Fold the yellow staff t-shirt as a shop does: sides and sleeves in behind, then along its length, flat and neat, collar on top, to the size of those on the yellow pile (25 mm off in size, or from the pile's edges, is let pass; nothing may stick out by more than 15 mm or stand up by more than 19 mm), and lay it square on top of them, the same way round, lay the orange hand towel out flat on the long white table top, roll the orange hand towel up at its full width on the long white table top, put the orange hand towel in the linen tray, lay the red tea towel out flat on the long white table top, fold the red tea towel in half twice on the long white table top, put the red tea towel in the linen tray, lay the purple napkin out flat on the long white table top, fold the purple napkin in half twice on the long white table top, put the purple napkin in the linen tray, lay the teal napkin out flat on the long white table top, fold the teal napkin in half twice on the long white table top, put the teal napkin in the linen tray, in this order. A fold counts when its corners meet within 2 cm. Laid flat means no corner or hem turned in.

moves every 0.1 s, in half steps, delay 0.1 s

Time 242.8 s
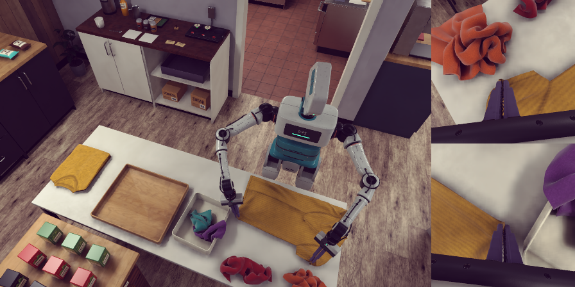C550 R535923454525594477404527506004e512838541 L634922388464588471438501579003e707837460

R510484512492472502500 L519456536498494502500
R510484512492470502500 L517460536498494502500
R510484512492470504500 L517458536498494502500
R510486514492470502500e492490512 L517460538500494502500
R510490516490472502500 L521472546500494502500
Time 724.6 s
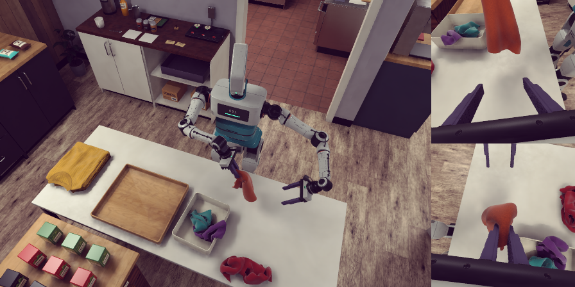C550 R534860486541590483463500407017e459825548 L602891471430571513520501598090e656838535

hold
R496504478496506502500
R491510454492514506500
R491512446490518508500
R493510446488518506500
R491508446488518506500
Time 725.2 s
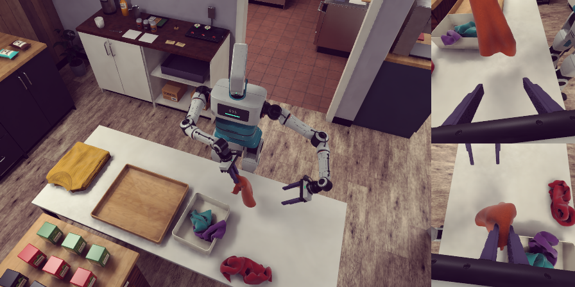C550 R533863475534590474453492412017e463824547 L602891471430571513520501598090e656838535

R491508450488516506500
R496516476
R500524502498500500500
R502528514
R504530518502496498500e482514504
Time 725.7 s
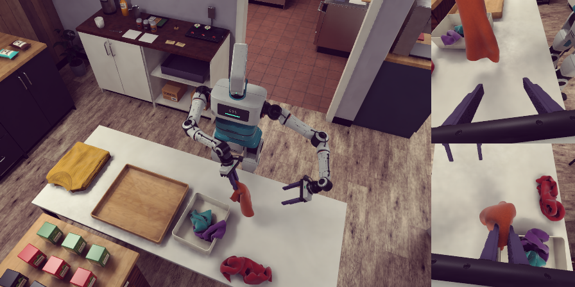C550 R532868470530590468448487416017e464826547 L602891471430571513520501598090e656838535

R508526530502494498500
R509522540504494498500
R511520544506492496500
R511520544506492496500
R513522546506492496500 L500500500
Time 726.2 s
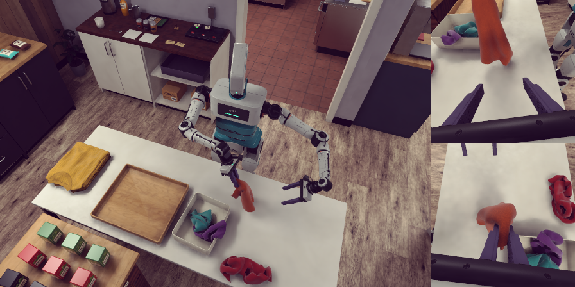C550 R535874480535590473453492412017e458831549 L602891471430570514520501598090e656838535

R511522546506492496500
R511520548506492496500
R509520548506492498500
R509522548504492498500
R509524548504492498500
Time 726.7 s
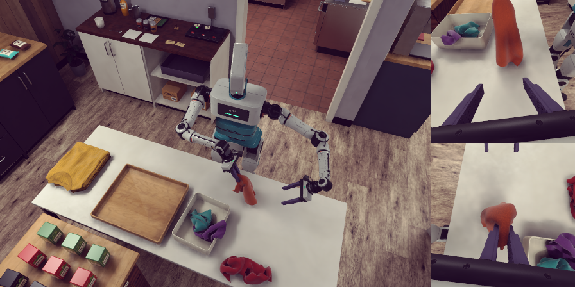C550 R537880493539590479458496409017e453837551 L602891471430570514520501598090e656838535

R509524548506492498500
R507520544506492498500e484512508
R504512528
R502502510
R500500500500498500500
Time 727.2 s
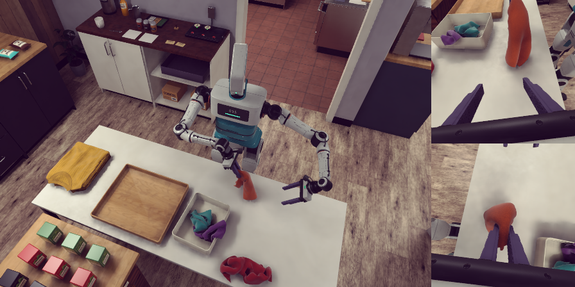C550 R539885502541590483462500407017e450840553 L602891471430571513520501598090e656838535

hold
R500500500
hold
hold
hold
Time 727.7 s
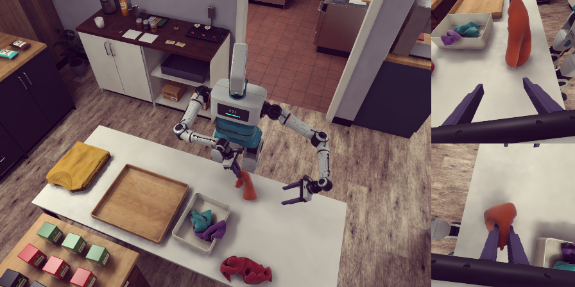C550 R539885502541590483463499407017e450840553 L602891471430571513520501598090e656838535

hold
hold
hold
hold
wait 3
R484514510500498496500 L488504504
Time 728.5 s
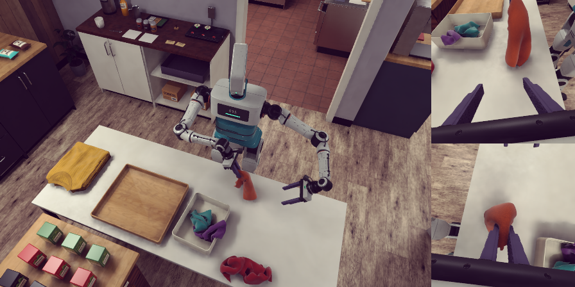C550 R539885502541590483463499407017e450840553 L602891471430571513520501598090e656838535

R468528521500498494500 L476510508
R462532527500498494500 L470510512
R464532527500498494500 L472510512
R464534525498498494500 L474512510
R464534525498500494500 L474512510
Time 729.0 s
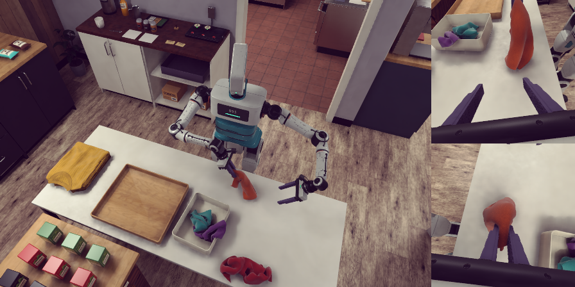C550 R531892508545587482463500407017e438848562 L596894473430571513520501598090e657839537

R466534527500500494500 L476510512
R468536529500498494500 L480510516
R470538528498498494500 L482512516
R471538530498500492500 L480512514
R471536530498500492500 L480510514
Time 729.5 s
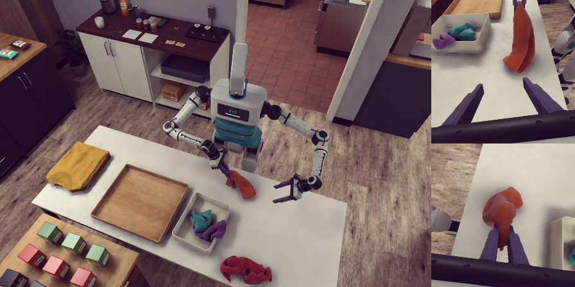C550 R522902515550584480463500407017e427855574 L590897477430571514520501598090e658838538

R472534526498498494500e469512549 L484508514
R484522516500498496500e480504528 L492506508
hold
L500502500
R500498500
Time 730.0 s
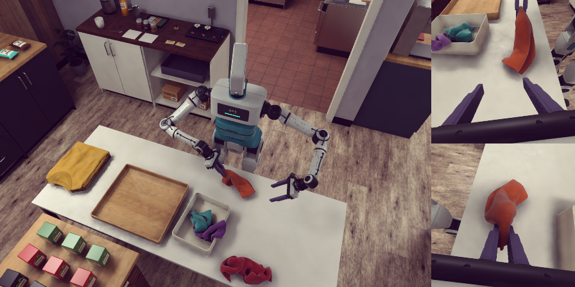C550 R517908520554582479463500407017e423857581 L587899480430571514520501598090e658838539

hold
hold
hold
R492512512498500496500 L494502504
R484522522498500494500 L490502510
R482526528498498494500 L488502514
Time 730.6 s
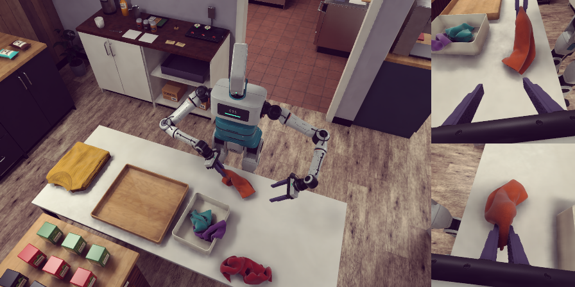C550 R516910521555581478463500407017e421858585 L586899480430570513520501598090e658838539

R482526528498498494500 L488502514
R482528526498500494500 L488504512
R482528526498500494500 L490504512
R480526526 L490504514
R478526528500498496500 L490504514
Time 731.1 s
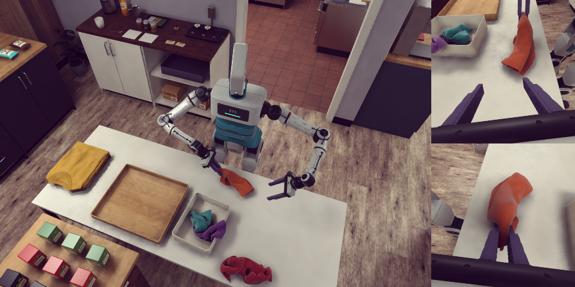C550 R511917529559577476463500407017e416861597 L583900484430571513520501598090e660836541

R478526528498498494500 L490504516
R478526526498500494500 L490504516
R478524526500500496500 L490504518
R478524526500498496500 L490504516
R470516522 L484502516
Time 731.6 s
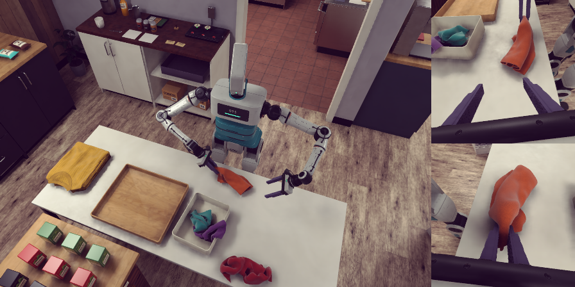C550 R505924536562575475463500407017e413861608 L580901488430571513520501598090e661835542

R460506517 L478502516
R456502513500500500500 L478504518
R456502511 L478504518
R456502513 L476502518
R456502513500500500500 L476502518
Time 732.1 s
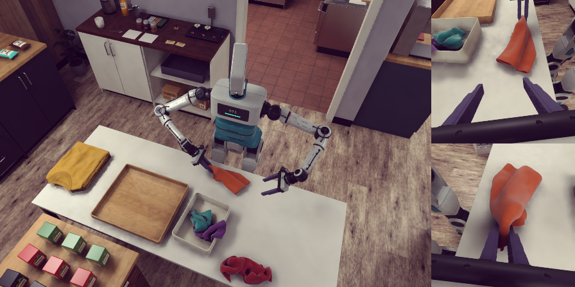C550 R494926540562574475463500407017e409856617 L574902493430571513520501598090e661834543

R456502513 L478502518
R460502511 L480502516
R476502508 L488502510
R492502504
L500500500
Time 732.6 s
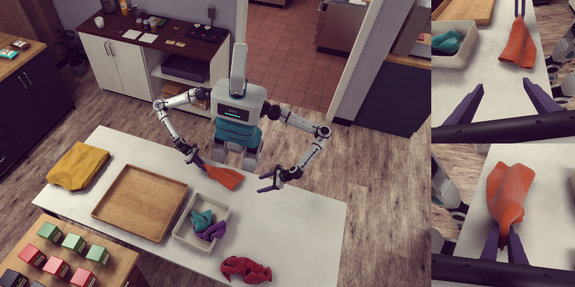C550 R485926543562574475463499407017e407852622 L570902497430571513520501598090e661834543

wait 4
R502500500
hold
hold
hold
L462508515500508496504
L426516527498516494508
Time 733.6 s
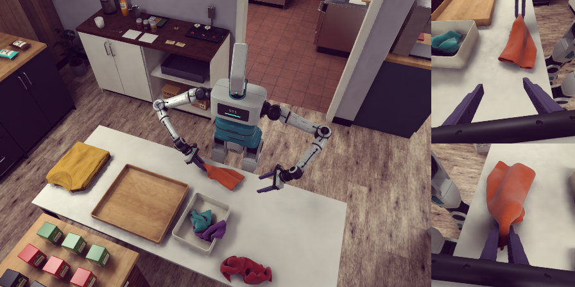C550 R485926543562574475463499407017e408852622 L567903498432571515522501598090e660837542

L411518531498518494500
L415518533498518492512e453548453
L417518533496518492500e447544451
L419520531496518492500e441544451
L426530529496518492500
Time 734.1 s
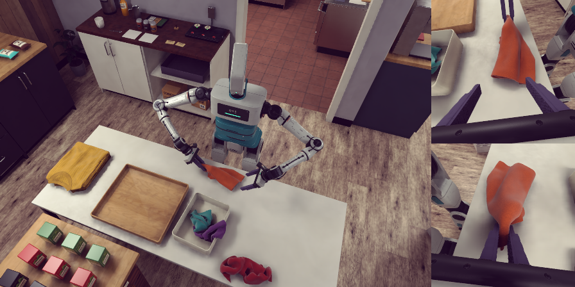C550 R485926543562574475463500407017e408853622 L543908507440576525539501592102e646851529

L434540527496518490500
L440544527496518490500
L444544525494516492500
L462544519496508494500
L480540510498502498500
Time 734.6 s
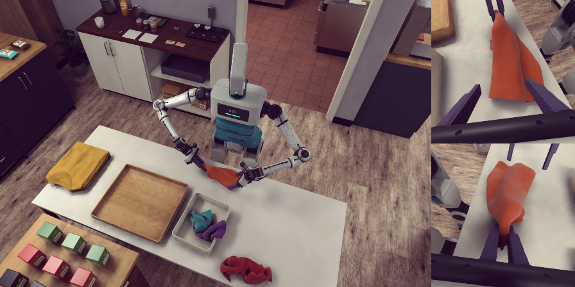C550 R485926543562574475463500407017e408852622 L528920514451582530552501585102e630861521

L490540506
L492536506
L496524504
hold
hold
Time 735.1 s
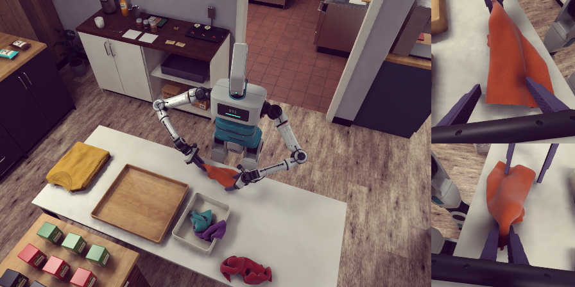C550 R485926543562574475463499407017e408853622 L526927515451582529552501585102e628864521

hold
L500500500500500500485
hold
hold
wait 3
L500502500500500500490
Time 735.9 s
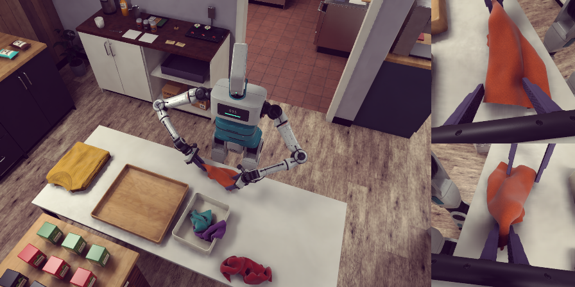C550 R485926543562574475463500407017e408853622 L526927515451582530552501585087e628864521

L500502500500500500490
L500500500500500500494
hold
hold
hold
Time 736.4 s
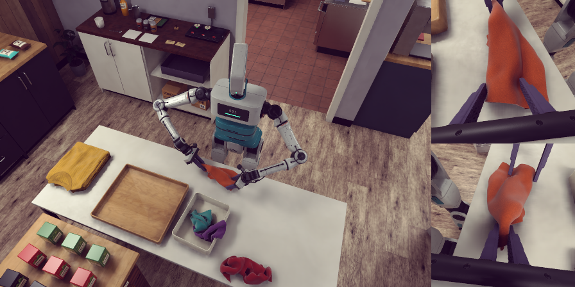C550 R485926543562574475463500407017e408853622 L526927515451582530552500585071e628864521

hold
hold
L500502498500500500490
L500502498500500500490
L500500500498500500495
hold
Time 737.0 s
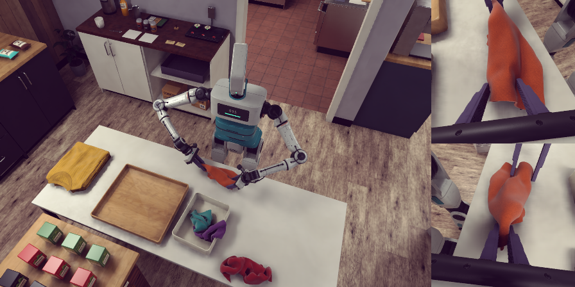C550 R485926543562574475463500407017e408853622 L526927515451582530552501585062e628864521

L500502500500500500500
hold
hold
hold
L500500500500500500490
L500500500500500500490
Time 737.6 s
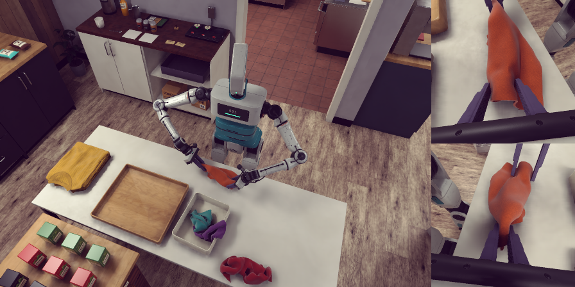C550 R485926543562574475463500407017e408853622 L526927515451582530552501585048e628864521

L500500500500500500497
R500500500500498500500
L500500498498500500490
L500500498498500500490
L498500500500500500497
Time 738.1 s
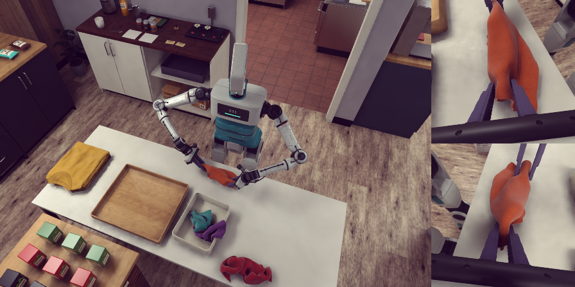C550 R485926543562574475463499407017e408853622 L526927515451582529552501585036e628864521

hold
L500500500500500500490
L500500500500500500490
L500500500500500500493
hold
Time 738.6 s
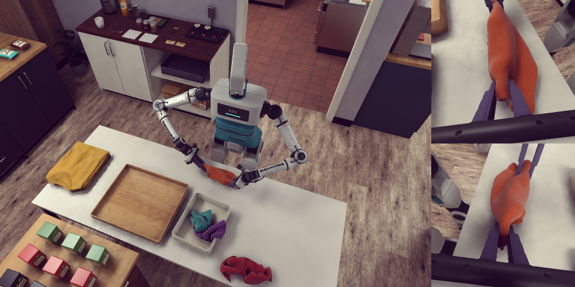C550 R485926543562574475463499407017e408853622 L526927515451582529552501585024e628864521

L500500500500500500490
L500500500500500500490
L502500500500500500490
L502500500500500500490
L500502502500500498490
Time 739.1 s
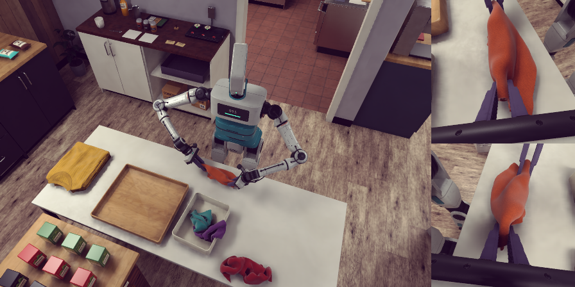C550 R485926543562574475463499407017e408853622 L526926515450582529552501585020e628864521

hold
hold
hold
hold
R500484494500500500500 L508486498502496502500
R500466488500502500500 L514468494502492502500
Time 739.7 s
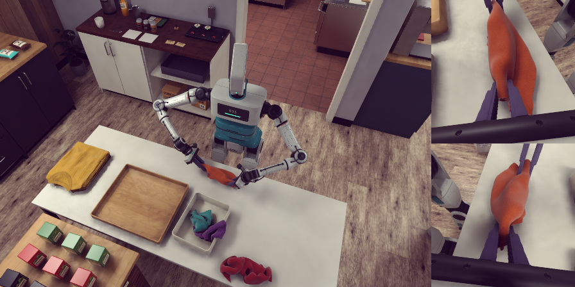C550 R485926543562574475463500407017e407852622 L526926515451582529552501585019e629863522

R500458484502502502500e494482490 L518462494502492502500
R498458484502502502500 L516460494502492502500
R498460484500502500500 L516460494502492502500
R500460486500502500500 L516460494502492504500
R502460484 L518462492502492504500
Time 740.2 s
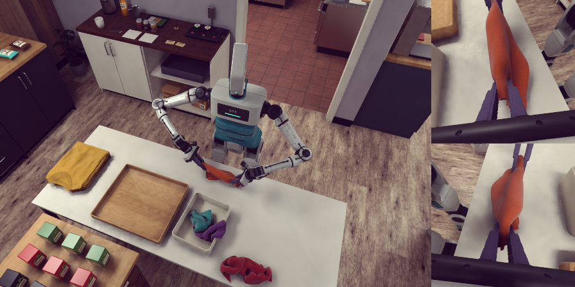C550 R484915539561575474460500408017e406848620 L531915514446580527546501589019e636858523

R504464482500498500500 L520466492502494502500
R506466480500496500500 L520466490502494502500
R506466482 L520466492502494502500
R506466484502498502500 L520466492502494502500
R506466484 L522468492502494502500
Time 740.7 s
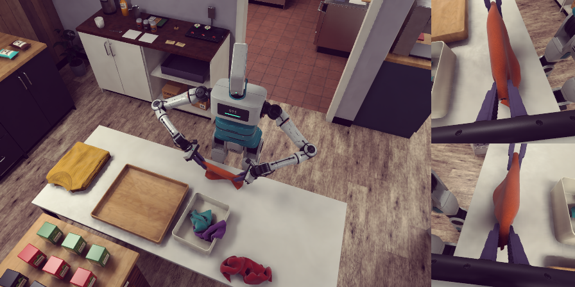C550 R486905534560576475462500408017e407848614 L536905512442578525541501591019e642853526

R504466480500498500500 L522468492502494502500
R504468482500496500500 L520470492502494502500
R502480490 L514482492
hold
L504502498
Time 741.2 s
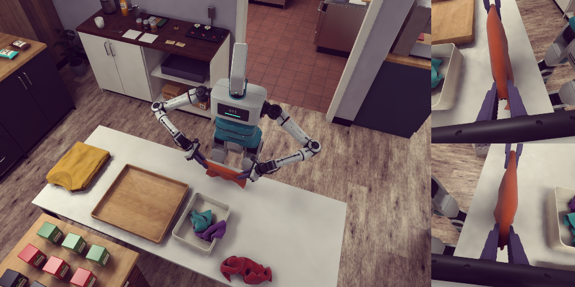C550 R488898530560576476463500407017e407847609 L539898510440576524537501593019e646849527

hold
hold
L504502498
hold
hold
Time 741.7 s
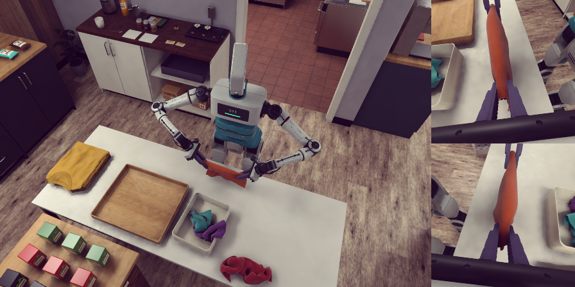C550 R488898530560576476463500407017e407847609 L539898510440576524537501593019e646849528

hold
hold
hold
hold
hold
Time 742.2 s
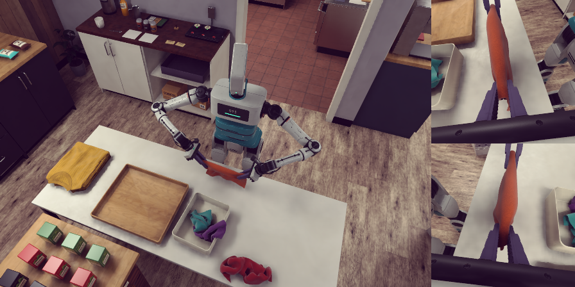C550 R488898530560576476463500407017e407847609 L539898510440576524537501593019e646849528

hold
hold
hold
hold
hold
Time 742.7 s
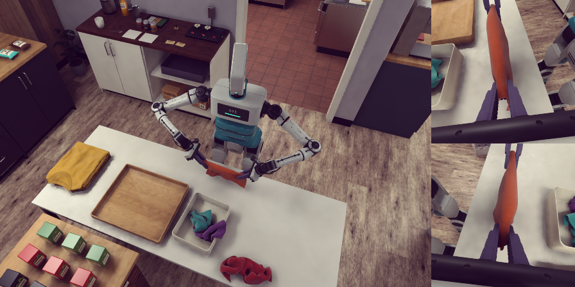C550 R488898530560576476463500407017e407847609 L539898510440576524537501593019e646849528

hold
hold
hold
hold
hold
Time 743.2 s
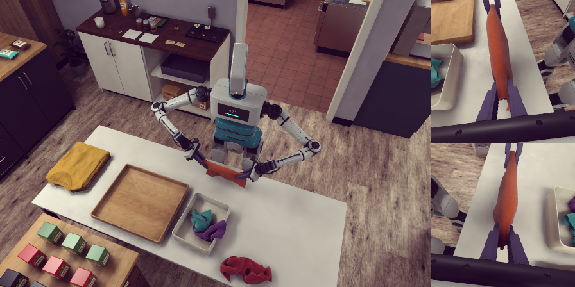C550 R488898530560576476463500407017e407847609 L539898510440576524537501593019e646849528

hold
R503504470 L511504466
R513506440500500502500 L521508436498498498500e490496488
R519508426e523510430 L525510422
R517508426 L527508422
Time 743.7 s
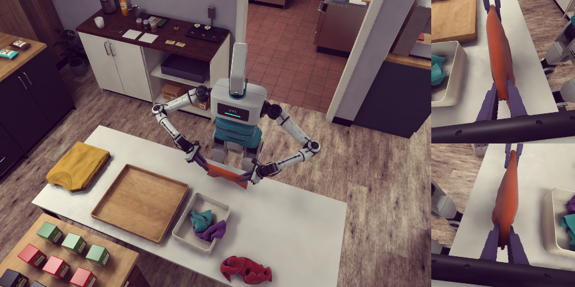C550 R490899521560577477464500407017e411849598 L542899502440576523537501593019e644849525

R517508426500500502500 L527506424498498496500
R517510434 L525508432
R513518470 L521518466498500496500
R508526512500500502500 L516528508498500496500
R507530534500500502500 L516534530498498496500
